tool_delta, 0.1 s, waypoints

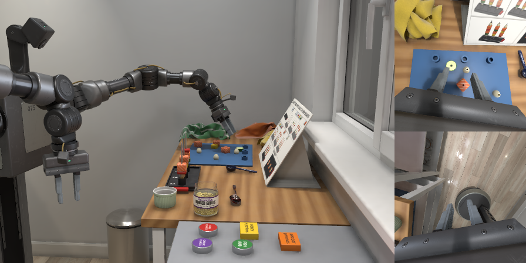R -348 409 1062, 0 100 0, -89 0 -46, 32. L 158 408 1876, 50 85 -18, -32 -1 -95, 51. Base. Camera 511, 0 21 98, 100 0 0

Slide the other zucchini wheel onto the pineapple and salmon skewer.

R501501500499500500500 L495474536499500502498 B500500500
